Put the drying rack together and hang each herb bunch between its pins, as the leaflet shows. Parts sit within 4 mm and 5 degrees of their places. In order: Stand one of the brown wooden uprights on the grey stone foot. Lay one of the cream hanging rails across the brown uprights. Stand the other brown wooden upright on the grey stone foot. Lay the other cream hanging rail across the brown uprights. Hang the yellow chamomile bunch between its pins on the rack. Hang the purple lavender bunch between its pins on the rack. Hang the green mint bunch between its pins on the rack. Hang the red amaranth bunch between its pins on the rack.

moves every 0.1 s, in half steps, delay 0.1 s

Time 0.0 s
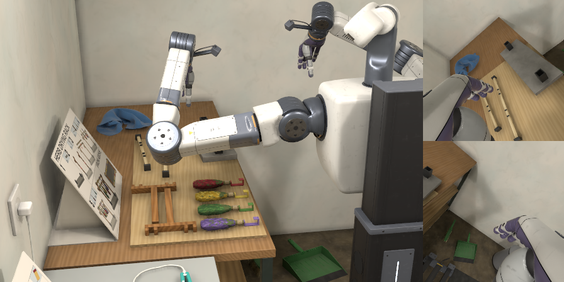C521 R579613721500600500489500599096t515488623i521606624m504606625r487607622l472604602e657600702 L478625684500600500513500401096t515512623i521394624m504394625r487393622l472396602e468631600

hold
B501500502
B502500507
B505500515
B507500523
B510500530
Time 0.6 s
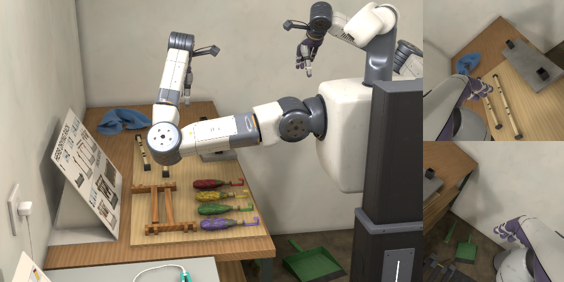C521 R576613721500600500487500599096t515488623i521606624m504606625r487607622l472604602e655600704 L477624682500600500515500401096t515512623i521394624m504394625r487393622l472396602e468631598

B513499537
B516499544
B518499551
B520497557
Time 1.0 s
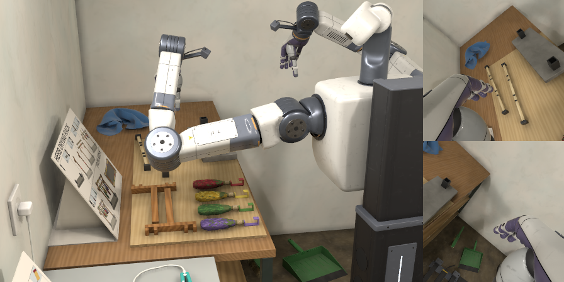C521 R560613722500600500474500597096t515488623i521606624m504606625r487607622l472604602e638600716 L466624671500600500527500404096t515512623i521394624m504394625r487393622l472396602e468631584

B523496562
B525495567
B527493571
B529491575
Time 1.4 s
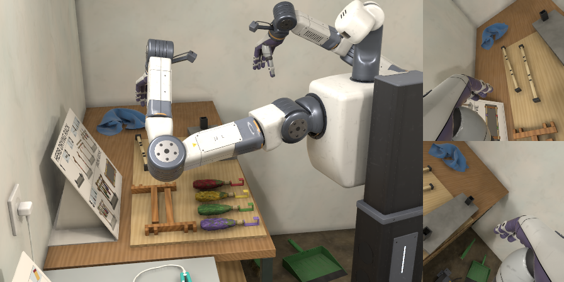C521 R540613721500600500459500591096t515488623i521606624m504606625r487607622l472604602e620600727 L455624655500600500542500409096t515512623i521394624m504394625r487393622l472396602e471631572

B531489580
B531486582
B530484583
B530482583
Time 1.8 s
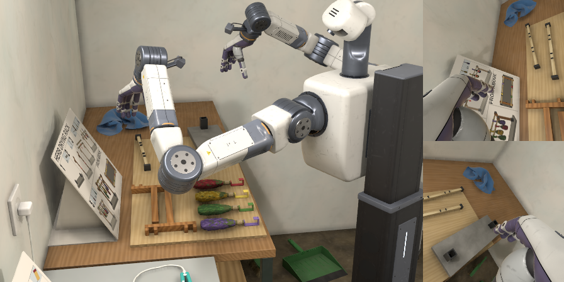C521 R514613716500600500439500579096t515488623i521606624m504606625r487607622l472604602e591600740 L447625632500600500562500422096t515512623i521394624m504394625r487393622l472396602e482631555

B530480585
B529478585
B526476584
B524475583
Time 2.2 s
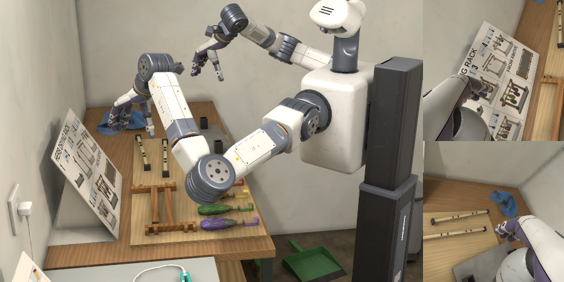C521 R489613703500600500419500559096t515488623i521606624m504606625r487607622l472604602e553600749 L449625604500600500582500442096t515512623i521394624m504394625r487393622l472396602e507631539

B522475580
B520475579
B517475575
B514476570
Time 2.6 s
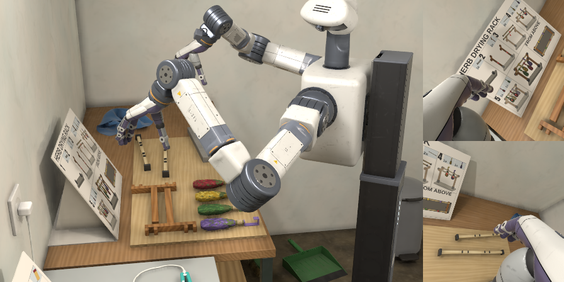C521 R477613690500600500409500540096t515488623i521606624m504606625r487607622l472604602e533600748 L458624585500600500592500461096t515512623i521394624m504394625r487393622l472396602e525631533

B512477567
B510479562
B507482555
B505484549
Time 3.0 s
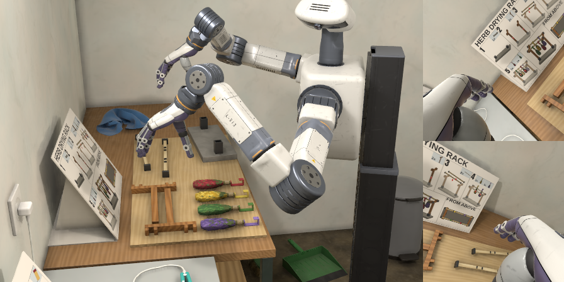C521 R471613676500600500402500522096t515488623i521606624m504606625r487607622l472604602e514600744 L473624569500600500598500480096t515512623i521394624m504394625r487393622l472396602e549631532

B505486543
B504488536
B502490529
B501493521
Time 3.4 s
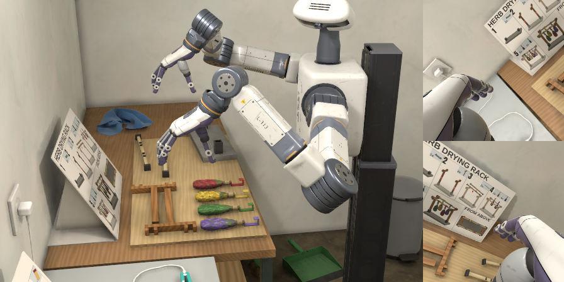C521 R469613664500600500400500507096t515488623i521606624m504606625r487607622l472604602e502600737 L487625559500600500600500494096t515512623i521394624m504394625r487393622l472396602e569631533

B501495514
B500498506
hold
hold
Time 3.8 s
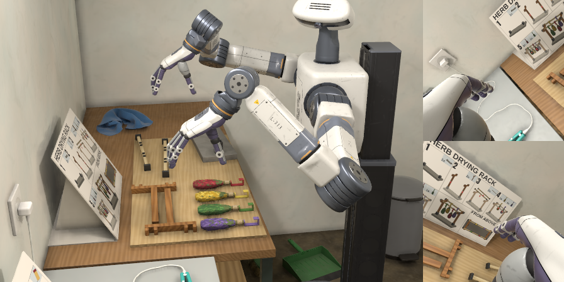C521 R470613662500600500400500504096t515488623i521606624m504606625r487607622l472604602e500600736 L491625557500600500600500497096t515512623i521394624m504394625r487393622l472396602e572631533

hold
hold
R500502500 L500502500
R500514500e500514500 L500514500e500514500
R500530500e500530500 L500530500e500530500
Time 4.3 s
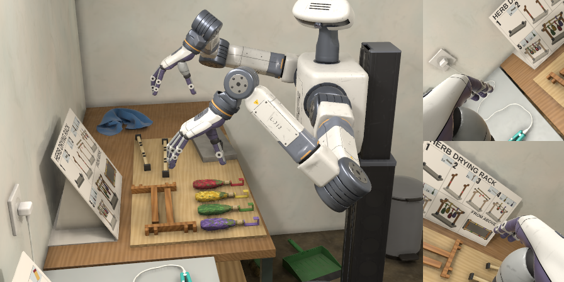C521 R470613662500600500400500504096t515488623i521606624m504606625r487607622l472604602e500600736 L491625557500600500600500497096t515512623i521394624m504394625r487393622l472396602e572631533

R500538500e500538500 L500538500e500538500
R500532500e500532500 L500532500e500532500
R500518500e500518500 L500516500
hold
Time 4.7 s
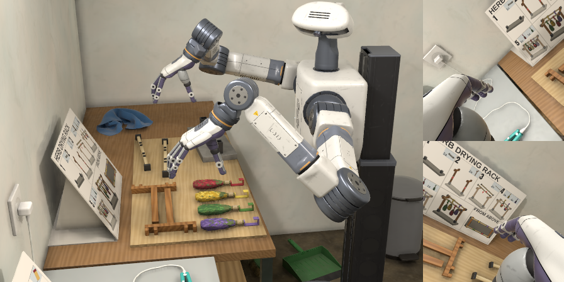C521 R470620662500600500400500504096t515488623i521606624m504606625r487607622l472604602e500607736 L491632557500600500600500497096t515512623i521394624m504394625r487393622l472396602e572638533

hold
R500500500
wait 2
R501508493t500510501i500490501m500489500r500489500l500492504 L499510498t500490501i500510501m500511500r500511500l500508504
R502520486501498502500t500511501i500488501m500488500r500488500l500491505e502496499 L496524496t500489501i500512501m500512500r500512500l500509505
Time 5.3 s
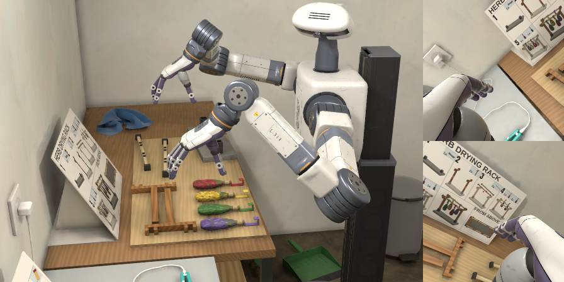C521 R470620662500600500400500504096t515488623i521605624m504606625r487606622l472604602e500607736 L491632557500600500600500497096t515512623i521395624m504394625r487393622l472396602e572638533

R502544468499496503500t500513501i500487501m500488500r500489500e502490499 L493550490497498499500t500487501i500513501m500512500r500512500
R501564453500494504500t500512500i500489500m500488500r500488500l501493503e504484494 L489574483t500488500i500511500m500512500r500512500l501507503
R501584439498492505500t500512500i500489500m500488500r500488500l501491503e503486483 L486600478497498499500t500488500i500511500m500512500r500512500l501509503
R497600432499492507500t500512500i500490500m500488500r500488500l500490502e495510469 L485620474496498500500t500488500i500510500m500512500r500512500l501510502
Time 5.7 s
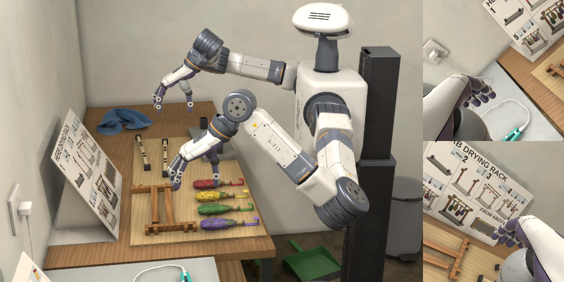C521 R470627656498600500400498502073t515503625i521590626m504591625r488592622l472595607e501605735 L489640555500600499600500498073t515497625i521410626m504409625r488408622l472405607e572645535

R496602426499492507500t500511500i500489500m500488500r500488500l500487501e491532455 L483626475495498498500t500489500i500511500m500511500r500511500l500513501
R497604423499492507500t500510500i500488500m500488500r500488500l500489500e492542444 L478624478493496499500t500496500i500502500m500501500r500505500l500507500
R494604422499492507500t500509500i500495500m500495500r500495500l500490500e495538437 L470614477493496499500t501486498i500507499m500503499r500504500l500506500
R493602420499494507500t500502500i500495500m500496500r500496500l500496500e500540433 L466594477492496497500t500498500i500503500m500503500r500502500
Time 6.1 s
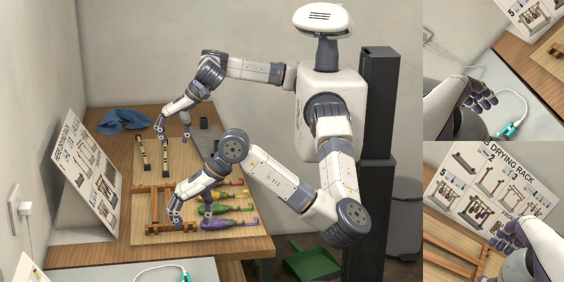C521 R469647642493600499400493496044t515517625i521576626m504575625r488576622l473579610e500610727 L486664550501600496600499500047t515484625i521422626m504422625r488422622l473420610e577661540

R493600419499494507500t500503500m500498500l500497500e502546429 L465570480492496497500t500494499i500506499
R496600421499494507500t500502499i500496499e506560428 L470548484492496497500t501485497i500511498m500507499
R494586431499494507500t501510498i500494499m500496499e507568438 L479522490t500502500i500499500m500501500
R496578444499496507500t500501500i500501500m500499500e511570447 L489508496
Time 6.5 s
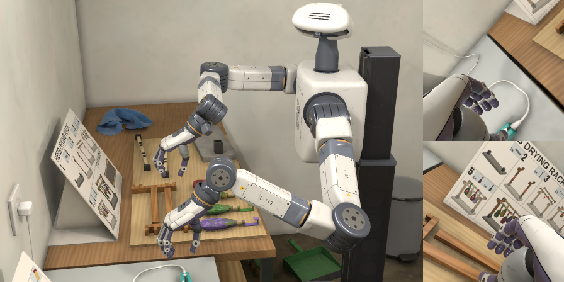C521 R468667626489599499401489492034t515522624i521571626m504571625r488572622l472574609e500618713 L479679545504600491600496503033t516475623i521429625m504426625r488424622l473423610e577663542

R495556460i500502500e511556465 L496500500498498501500t499511502
R498534474499498503500m500502500e509538478
R499516489i500501500m500501500
R501506497
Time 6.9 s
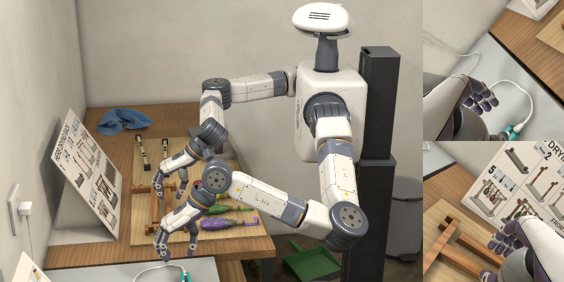C521 R467680617486599499402486489033t515523624i521571625m504571625r488572622l472573609e503631704 L478680545504599489600496504041t515481624i521425625m504425625r488424622l473423610e576663542

hold
hold
R498510501
R498522501e503528501
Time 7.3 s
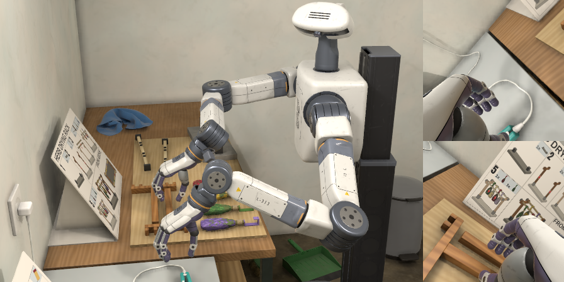C521 R467680616486599498402486489033t515523624i521571625m504571625r488572622l472573609e503631704 L478681545504599489600496504041t515482624i521425625m504425625r488424622l473423610e576663542

R498538501e504546500
R497548499e506548499
R498548501e509546500
R500538500e509544500
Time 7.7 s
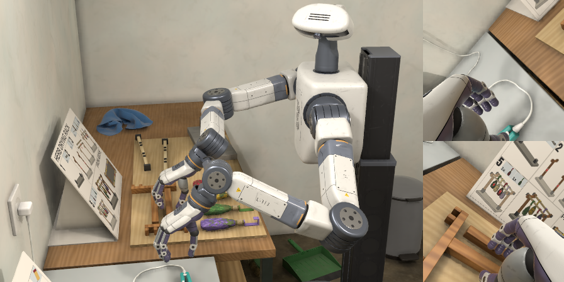C521 R467688617486599499402486489033t515523624i521571625m504571625r488572622l472573609e503638704 L478681545504599489600496504041t515482624i521425625m504425625r488424622l473423610e576664541

R503526501e507534501
R501520502
hold
hold
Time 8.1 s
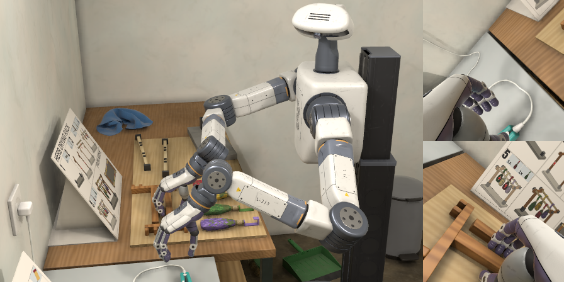C521 R467692617486599498402486489033t515523624i521571625m504570625r488572622l472573609e505644704 L478680545504599489600496504041t515482624i521425625m504425625r488424622l473423610e576663541

hold
R498504501
Rm500502501
Rt501514500i500494500m500500501
Rm500493501
Rt501513500i500493501
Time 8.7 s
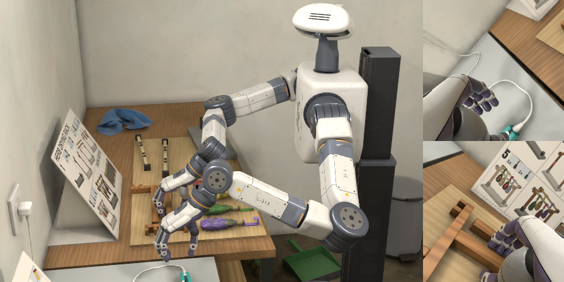C521 R467692617485599498402485489030t515525625i521570625m504570625r488572622l472573609e505644704 L478680545504599489600497504041t515482624i521425625m504425625r488424622l473423610e576663541

R500504500i500494500
Rt501508499i500493500
Rt501513497i500490498
Rt501516495
Rt500516495m500496500
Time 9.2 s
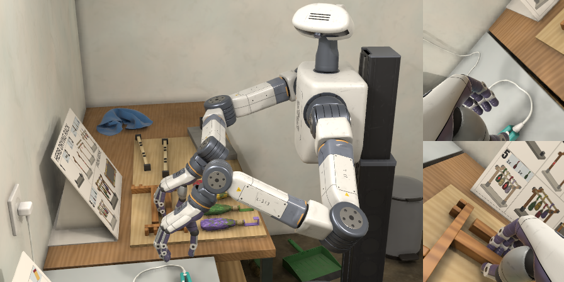C521 R467692617486599498402486489015t516535625i522565627m504566627r488572622l472573609e505644704 L478680545504599489600496504041t515482624i521425625m504425625r488424622l473423610e576663541

Rt499515495m500495500
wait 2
R500498500500500500500
R498488501
R494468510495500498500
R489448523489500496500 L498496505
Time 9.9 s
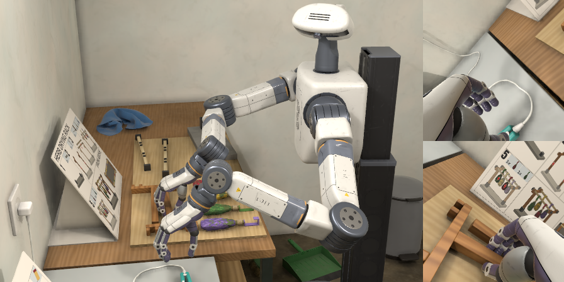C521 R467691617486599498402486490015t515535625i522565627m504566628r488572622l472573609e505644704 L478681545504599489600496504041t515482624i521425625m504425625r488424622l473423610e576663541

R482434549480498492500e478478581 L494486523
R473428576471496488500e474462616 L489472544
R464424601462494483500e482468650 L482458572499500498500
R460424616457494481500e498488665 L480446593
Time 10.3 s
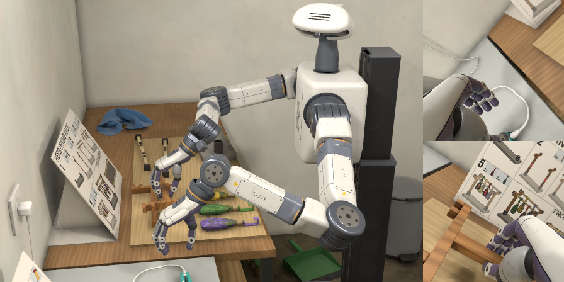C521 R462676630494598480401491490015t514535625i522565627m504566628r488572622l472573609e500638726 L476676553504599489600496504041t515482624i521425625m504425625r488424622l473423610e571660540

R460426621454494480500e516516660 L477442610499498498500
R463430622454494480500e531530646 L474440616498498496500
R469432621453494481500e544530637 L469436621
R475436623452496484500e554526629 L467434622499500498500e372492553
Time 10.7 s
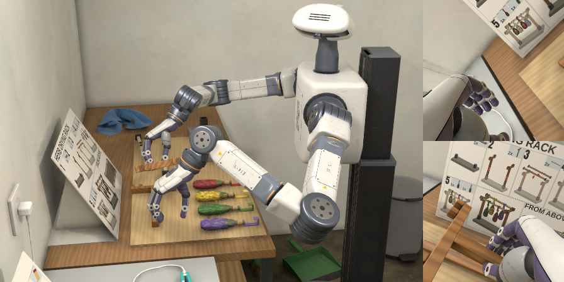C521 R455662652507587451401501487015t514536625i522565627m504566628r488572622l472573609e505642755 L471664575506599488600494505041t515482624i521425625m504425625r488424622l473423610e553657543

R488446632447500489500e571534632 L468436624499498498500e379468548
R497456636445502492500 L469444621e391442542
R505464639443504493500 L469464616495498498500e407438542
R507468638440504492500 L469488612493498499500e418444546
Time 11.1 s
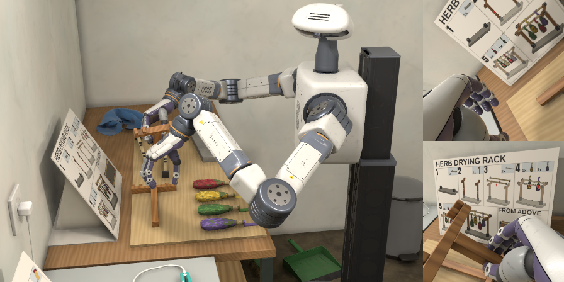C521 R454652674512566426401503486015t514536625i522565627m504567628r488572622l472573609e516647775 L465654596507599487600493506041t515482624i521425625m504425625r488424622l473423610e535651550

R509474639440504492500 L469524612489498501500e427460550
R509478639440506492500 L470554609487498505500e433490563
R516478638445506494500 L472574608485496505500e439518578
R522478637453504495500 L474582609484496504500
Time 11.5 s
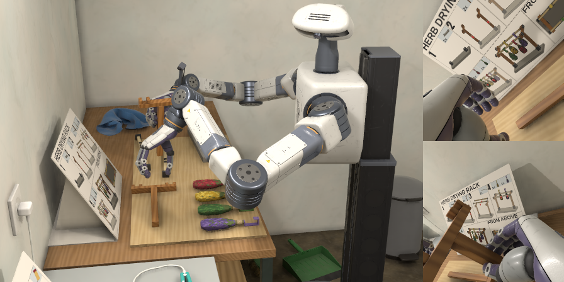C521 R455646701511532406401503489015t514536625i522565627m504567628r488572622l472573609e536655793 L459660617506598479600495509041t515482624i521425625m504425625r488424622l473423610e519643561

R533480636465502497500 L475584607484496504500
R539482635474502497500 L476580599484498504500
R545484630486500498500 L482564576488498504500
R550486625491498500500 L489544553493498504500
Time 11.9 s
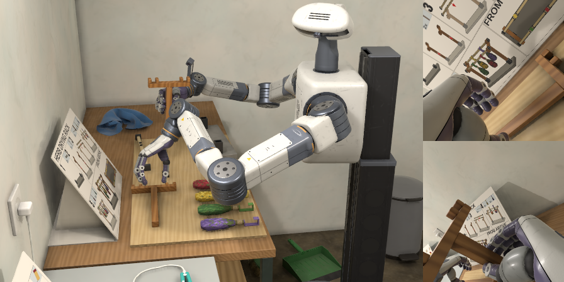C521 R461641728509510401400503491015t514536625i522565627m504567628r488572622l472573609e555660801 L453676637505595468599498512041t515482624i521425625m504425625r488424622l473423610e509650579

R551488624494498501500 L493522526
R554490625496498500500e563500513 L496510511498500501500
R553488628495500498500e550518502
R554488625495500498500e539526494
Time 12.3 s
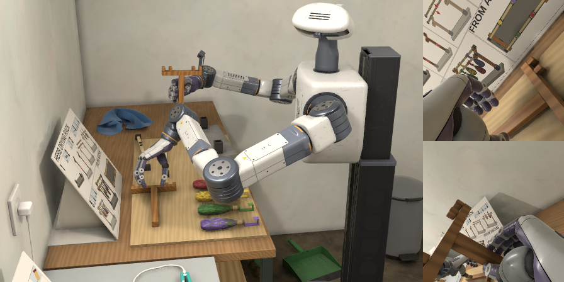C521 R472638757508506400400502492015t514536625i522565627m504567628r488572622l472573609e572658806 L452680642505594466599500513041t515482624i521425625m504425625r488424622l473423610e506653586

R554490625493498499500e528520493
R553492623e517516494
R552496617496498500500
R548500608496498500500
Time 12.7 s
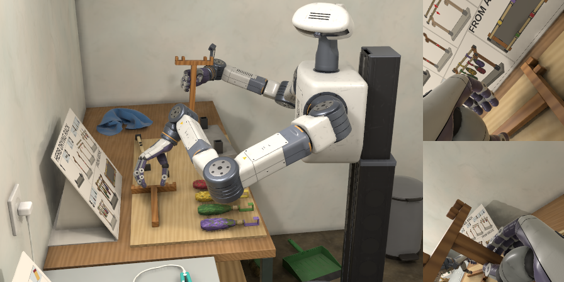C521 R481635779508503400400501492015t513536625i522565627m504567628r488572622l472573609e576661806 L452680642504594466599500512041t515482624i521425625m504425625r488424622l473423610e506652586

R538506588496498500500e497500499
R529516566e489512492
R516522537e488516490
R505520515499498498500
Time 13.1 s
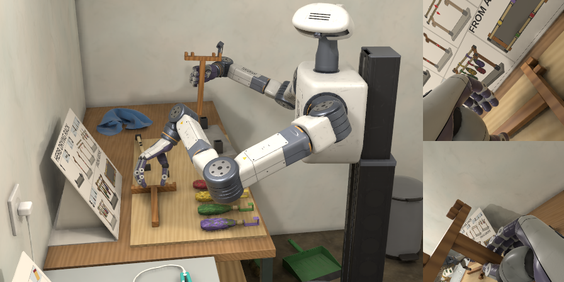C521 R489637796508501400400500492015t513536625i522565627m504567628r488572622l472573609e576662805 L452680642504594466599500512041t515482624i521425625m504425625r488424622l473423610e506653586

hold
R499506498
hold
hold
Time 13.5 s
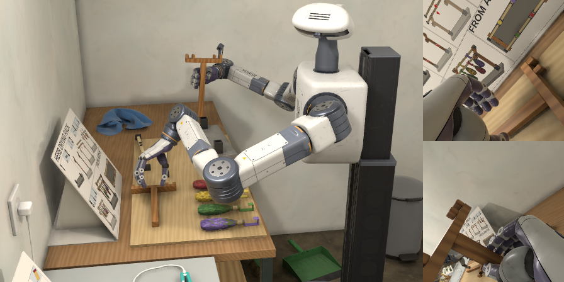C521 R489639796508500400400501492015t513536625i522565627m504567628r488572622l472573609e576663805 L452680642505594466599500512041t515482624i521425625m504425625r488424622l473423610e506653586

R500500500
R500500500499500498500
R500502500500500496500
R500502500501502493500
R500504500504502489500
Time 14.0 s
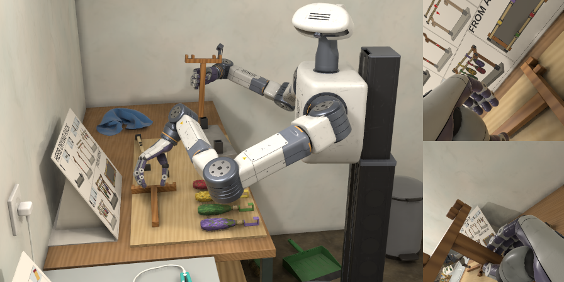C521 R489639796508500400400503492015t513536625i522565627m504567628r488572622l472573609e576662805 L452680642505594466599500512041t515482624i521425625m504425625r488424622l473423610e506653586

R503504501504500489500
R502504499503500492500
R500506500502500495500
R500510500
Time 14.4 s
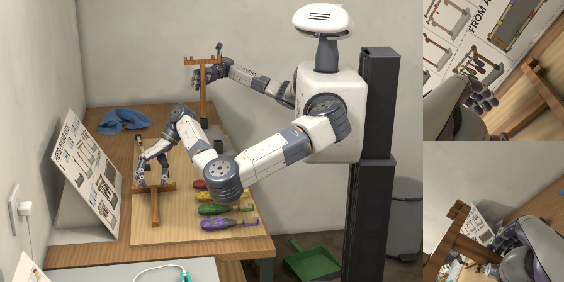C521 R489640796507501400401509493015t513536625i522565627m504567628r488572622l472573609e577661806 L452680642505594466599500512041t515482624i521425625m504425625r488424622l473423610e506653586

R500514500
R500512500
R500508500
R500502500
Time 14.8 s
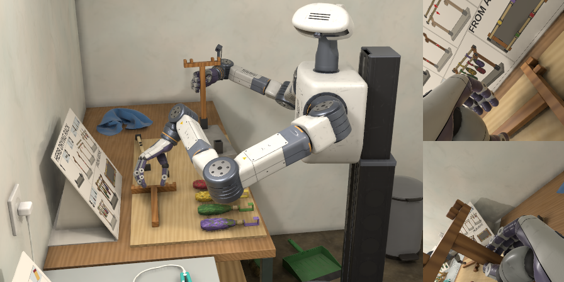C521 R489642796508502400401510493015t513536625i522565627m504567628r488572622l472573609e577662805 L452680642505594466599500512041t515482624i521425625m504425625r488424622l473423610e506653586

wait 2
R500504500
R500510500
R500518500
R501522502
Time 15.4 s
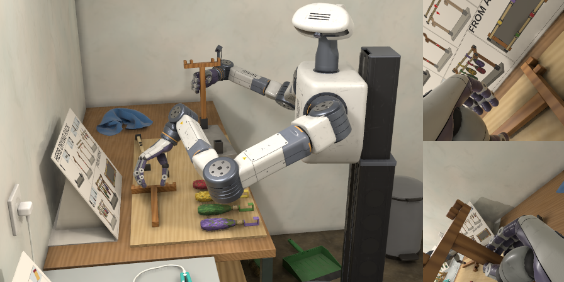C521 R489644796508502400401510493015t513536625i522565627m504567628r488572622l472573609e577662805 L452680642505594466599500512041t515482624i521425625m504425625r488424622l473423610e506653586

R500524500
R500526500
R502526499
R502524499
